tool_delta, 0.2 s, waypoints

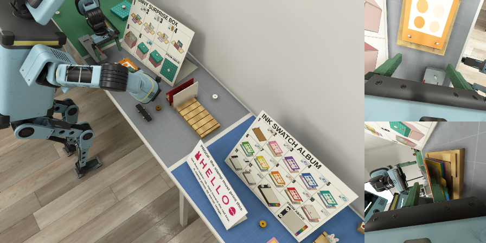R -258 1113 1004, -58 22 79, 13 98 -18, 28. L -380 1104 1123, 16 97 -20, -79 0 -61, 110. Base. Camera 1168, 0 84 54, 100 0 0

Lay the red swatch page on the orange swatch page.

R499500492493505501500 L500500500
